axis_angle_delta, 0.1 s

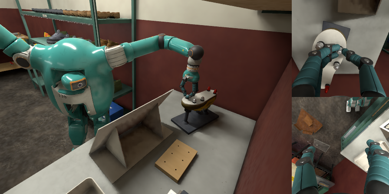R 365 -306 468, 0 0 -100, 0 100 0, 126, tips 0 -75 146, 12 74 147, -12 74 147. L 149 634 197, 0 0 -100, -74 -67 0, 4, tips 0 12 145, 12 -9 145, -12 -11 146. Base. Camera 850 333 600, -86 8 -51, 7 100 4

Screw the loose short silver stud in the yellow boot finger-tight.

right position: 0.0 0.0 0.0
left position: 0.0 0.1 0.1; rotation: 0.29 0.42 0.86 0.6; gripper: 0.0; thumb: 0.0 -1.5 -0.7; index: 0.0 1.0 -0.5; middle: 0.0 1.2 -0.5
base: 0.0 0.0 0.0
